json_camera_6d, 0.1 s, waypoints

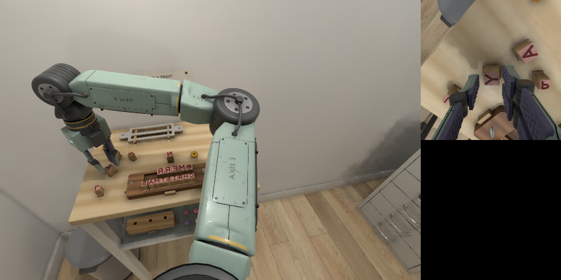R -306 68 553, 0 73 68, 55 -57 61, 30. Base. Camera 477, 0 -73 -68
{"arm": {"position": [-0.306, 0.068, 0.553], "rotation": [-0.834, -0.373, 0.407, 0.552, -0.567, 0.611], "gripper": 0.030}, "base": [0.000, 0.000, 0.000]}

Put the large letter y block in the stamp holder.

{"arm": {"position": [-0.306, 0.075, 0.562], "rotation": [-0.841, -0.367, 0.398, 0.541, -0.574, 0.614], "gripper": 0.030}, "base": [0.000, -0.001, 0.001]}
